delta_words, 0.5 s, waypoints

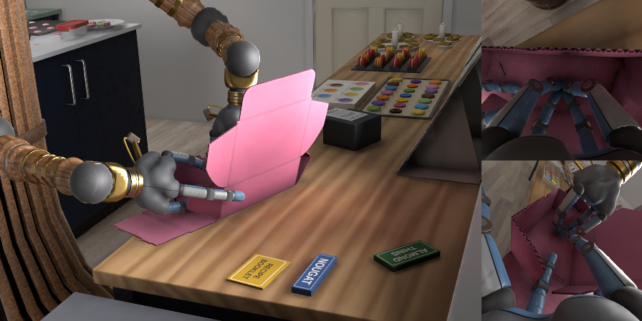R -115 556 1405, 68 30 67, 70 1 -72, 195, tips 0 -149 154, 32 5 189, 1 119 175, -32 3 189. L -36 589 1492, -8 98 -16, 0 16 99, 8, tips 0 13 178, 14 0 179, 0 -14 179, -14 0 179. Base. Camera 1411, -2 34 94, 100 5 0

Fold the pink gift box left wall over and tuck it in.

R right 3 down 15 tipaway 0t500501501i500500500m494491503r500500500 L left 1 down 6 away 1 tipaway 0 open 11t500511505i500500500m500500500r499500500 B500500500
